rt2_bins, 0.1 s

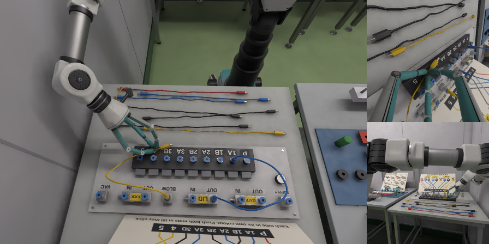R 555 -482 45, 33 53 -78, 74 37 56, 8, tips 0 -10 199, 9 5 199, -9 6 199. Base. Camera 762 -381 654, -43 0 -90, 3 100 -1

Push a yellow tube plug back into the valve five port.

0 128 130 128 129 129 126 242 128 128 128 128 128 128 128 128 128 128 128 128
